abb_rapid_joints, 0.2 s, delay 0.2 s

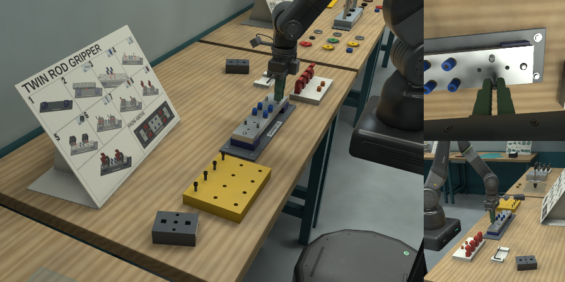R joints -27 30 115 0 35 26, 394 95 72, 0 0 -100, 0 -100 0, 7. Torso joints 501. Base. Camera 53 1173 616, 39 -75 -53, -88 -47 1
MoveAbsJ [-26.7,30.0,114.5,0.1,35.4,26.4], vmax, fine, tool0;
g_MoveTo 6.6;
Set_torso [500.8];
Set_base [0.0,0.0,0.0];

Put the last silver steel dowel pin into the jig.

MoveAbsJ [-26.7,31.1,114.8,0.1,34.0,26.4], vmax, fine, tool0;
g_MoveTo 0.0;
Set_base [0.1,-0.2,0.0];
